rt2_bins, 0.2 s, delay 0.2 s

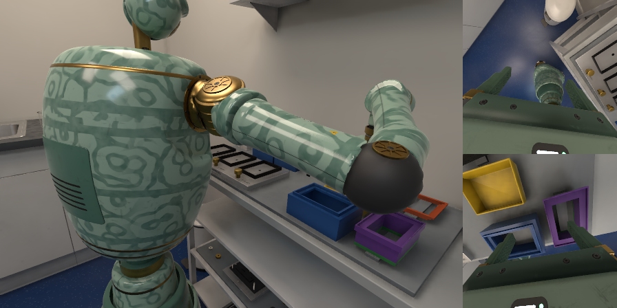R 272 -529 125, 1 1 -100, -40 -92 -1, 106. L 380 345 219, 0 0 -100, 29 -96 0, 110. Base. Camera -361 -533 400, 80 50 -33, 53 -85 1

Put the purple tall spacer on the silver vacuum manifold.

0 121 116 117 129 129 130 9 128 128 128 128 128 128 0 128 128 128
